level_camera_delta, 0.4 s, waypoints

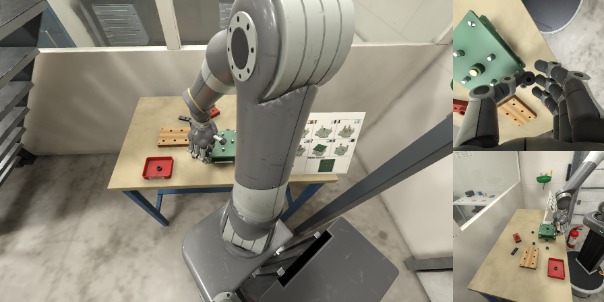R -88 643 445, -2 100 -2, -61 -3 -79, 23, tips 0 -24 175, 30 19 177, 0 23 178, -30 19 177. Base. Head -36 55. Camera 795, 0 82 57, 100 0 0

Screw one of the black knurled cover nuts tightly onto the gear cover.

R511490524499453500485t500504499i500500500m500495498r500500500 B500500500
